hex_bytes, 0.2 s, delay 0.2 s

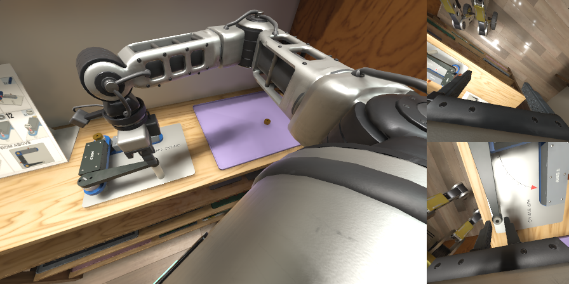R -160 313 217, 0 100 0, -34 0 94, 27. L -404 80 -92, 0 100 0, -74 0 -67, 110. Base. Head -42 50. Camera 433, 0 77 64, 100 0 0

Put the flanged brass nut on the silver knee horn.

58785A8388027F868E9E9800800800800800800000800800800800800
